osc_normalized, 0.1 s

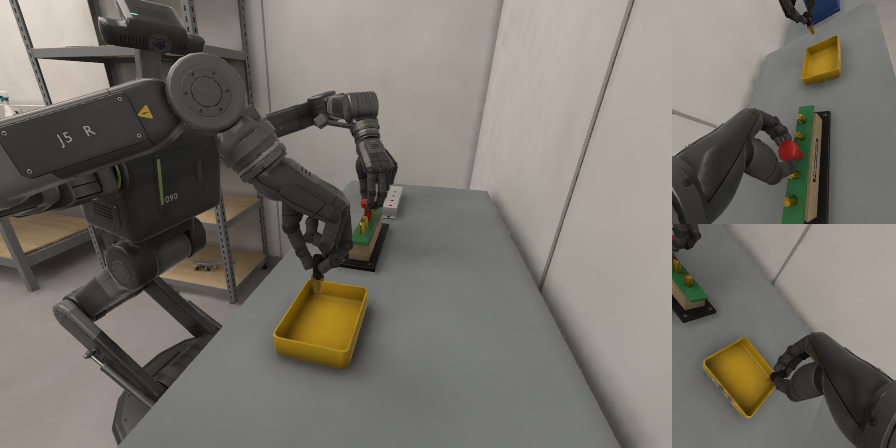R 572 -230 144, 0 -1 -100, 90 43 -1, 4, tips 14 36 124, 24 56 125, 6 55 126, -10 43 56, -22 42 51. L 549 104 111, 0 0 -100, -64 77 0, 28, tips 14 -25 124, 24 -68 125, 6 -68 125, -10 -43 56, -22 -41 51. Base. Camera 725 -554 351, -33 85 -40, 93 36 0

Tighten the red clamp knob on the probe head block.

[0.000, 0.000, 0.000, 0.000, 0.000, 0.000, 1.00, 0.000, 0.000, 0.000, 0.000, 0.000, 0.000, 0.000, 0.000, 0.000, 0.000, 0.000, 0.000, 0.000, 0.000, 0.000, 0.005, 0.005, -0.001, 0.001, 0.002, -0.311, 0.74, 0.000, 0.000, 0.000, 0.000, 0.000, 0.000, 0.000, 0.000, 0.000, 0.000, 0.000, 0.000, 0.000, 0.000, 0.000, 0.000, 0.000, 0.000]
